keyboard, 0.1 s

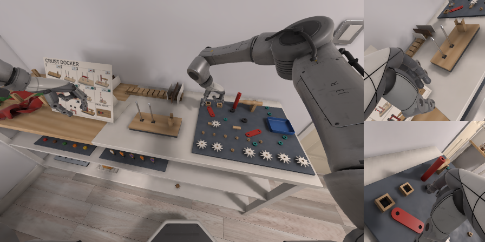R 173 451 580, 0 100 0, 99 0 16, 74, tips 9 -10 133, 17 112 134, 7 47 82, -11 43 72. L -403 326 375, 0 100 0, -63 0 -78, 30, tips 15 -28 135, 26 -74 136, 7 -74 135, -11 -44 71. Base. Head 0 46. Camera 530, 0 72 70, 100 0 0

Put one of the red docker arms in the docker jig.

R> x1 thumb 1 2 1 index 0 -3 1 L> x1
